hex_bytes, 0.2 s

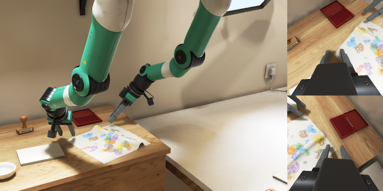R -123 625 1438, -61 79 3, 4 0 100, 36. L -282 626 1291, 3 79 62, 100 0 -4, 36. Base. Camera 1518, 0 34 94, 100 -1 0

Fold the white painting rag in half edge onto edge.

7F38028117F98137FB8E17F28008118008008008CF800800800
